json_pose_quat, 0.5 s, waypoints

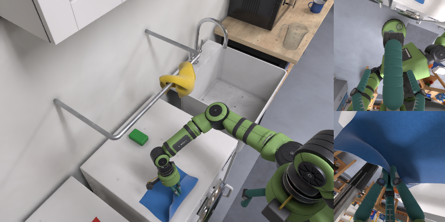R 405 -318 906, -28 32 -91, 61 -67 -42, 6. L 286 -15 1492, 0 0 -100, 0 -100 0, 102. Camera 521 117 2033, -10 -62 -78, -99 16 0
{"right": {"position": [0.405, -0.318, 0.906], "rotation": [0.205, -0.909, -0.354, 0.075], "gripper": 0.006}, "left": {"position": [0.286, -0.015, 1.492], "rotation": [0.002, 1.000, 0.001, 0.001], "gripper": 0.102}}

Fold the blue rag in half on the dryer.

{"right": {"position": [0.459, -0.379, 0.896], "rotation": [0.201, -0.910, -0.355, 0.075], "gripper": 0.000}, "left": {"position": [0.286, -0.015, 1.491], "rotation": [0.002, 1.000, 0.001, 0.000]}}
